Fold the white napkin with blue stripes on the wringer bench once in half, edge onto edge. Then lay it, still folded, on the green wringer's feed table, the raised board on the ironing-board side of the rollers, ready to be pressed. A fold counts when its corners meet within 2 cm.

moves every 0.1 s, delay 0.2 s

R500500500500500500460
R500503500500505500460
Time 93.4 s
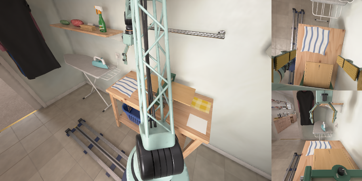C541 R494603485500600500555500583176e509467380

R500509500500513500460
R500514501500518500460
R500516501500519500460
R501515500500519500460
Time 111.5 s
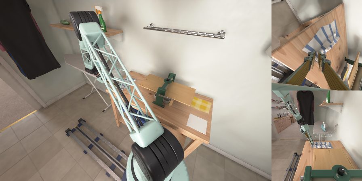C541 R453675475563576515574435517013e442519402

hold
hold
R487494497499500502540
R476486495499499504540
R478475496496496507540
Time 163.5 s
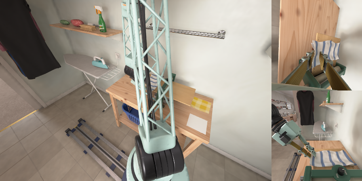C541 R529642433534579550544439566031e505459367

R490485493491500506500
R492483500492500506500
R492483504494500505500
R494484506495500504500
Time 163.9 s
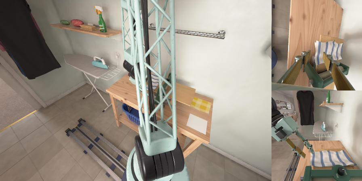C541 R525639428530584545547446570060e508453357

R495485507495500503500
R496486507496500503500
R495486506496500503500
R496486507496500503500
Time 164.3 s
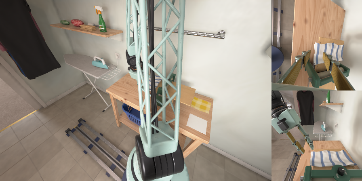C541 R522631430525590536550456574060e511449348

R497487508495500503500
R497488508495499503500
R497487508496499503500
R497485511496500504500
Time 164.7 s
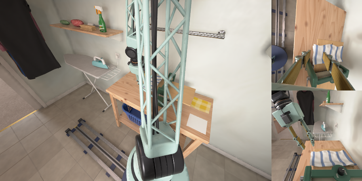C541 R520625433522593531552462577060e513447344

R499483517494500504500
R500482521493500505500
R501481525492500505500
R504479532492500506500
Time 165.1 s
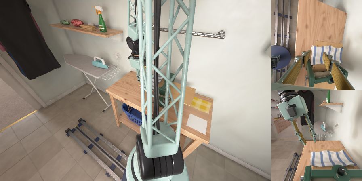C541 R519619438517595524553470579060e515447343

R506480537492500506500
R507484535493500505500
R506490525496500503500
R504496513
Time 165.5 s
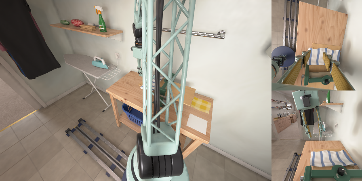C541 R520611448510598514555482582060e519449350

R502500503501500500500
hold
hold
hold
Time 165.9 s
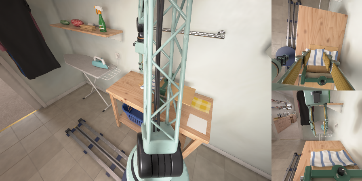C541 R522608457506600508555490583060e521452356

hold
hold
hold
hold
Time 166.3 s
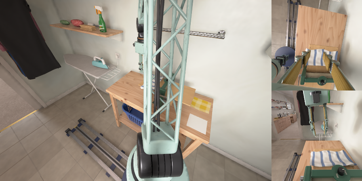C541 R522608456506599509555489583060e521452355

hold
hold
hold
hold
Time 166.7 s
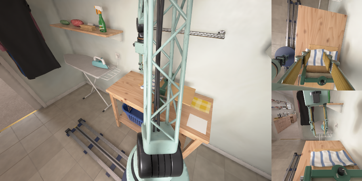C541 R522608456506599509555489583060e521452355

hold
hold
hold
hold
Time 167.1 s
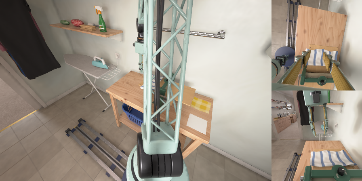C541 R522608456506599509555489583060e521452355

done
